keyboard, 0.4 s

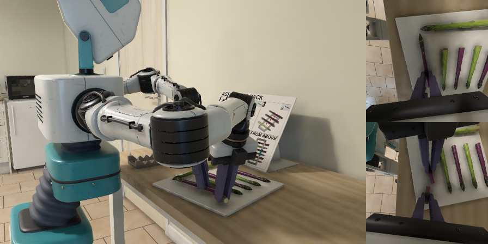R 105 341 783, -11 97 24, 90 0 43, 14. L 59 342 869, 18 97 -18, 68 0 73, 12. Base. Camera 376, 0 18 98, 100 0 0

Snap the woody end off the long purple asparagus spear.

R> a1 f8 s2 x14 L> d4 f9 s3 e3 x11
